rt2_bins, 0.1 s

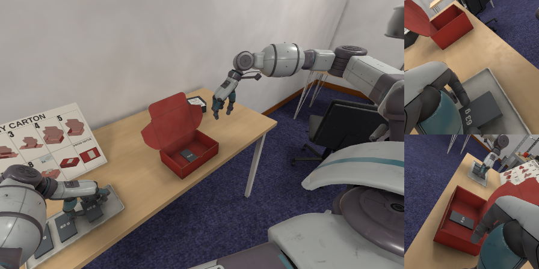R 690 -101 994, 0 0 -100, 7 100 0, 30, tips 22 23 153, 22 93 155, 9 54 93. L 690 547 836, 0 4 -100, -8 100 4, 25, tips 24 -26 134, 25 -89 135, 9 -54 81. Base. Camera 144 453 1480, 62 -48 -62, -62 -78 -1

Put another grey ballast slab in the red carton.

0 128 128 128 128 128 128 190 128 128 128 128 128 128 128 128 128 128 128 133 128 128 128 233 128 128 128 128 128 128 128 128 128 128 128 128
